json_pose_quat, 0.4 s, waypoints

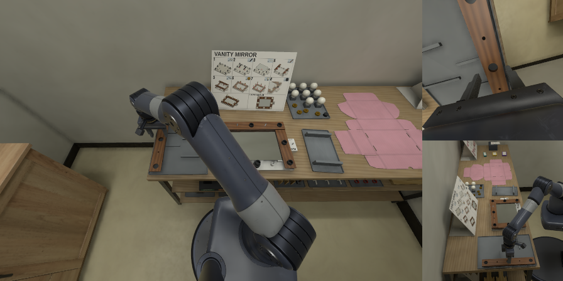R 392 501 864, 0 0 -100, -21 98 0, 57. Base. Camera 9 169 1515, 52 10 -85, 20 -98 0
{"arm": {"position": [0.392, 0.501, 0.864], "rotation": [0.000, 0.106, -0.994, 0.000], "gripper": 0.057}, "base": [0.000, 0.000, 0.000]}

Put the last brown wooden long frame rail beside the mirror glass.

{"arm": {"position": [0.392, 0.502, 0.825], "rotation": [0.001, 0.102, -0.995, 0.001]}}
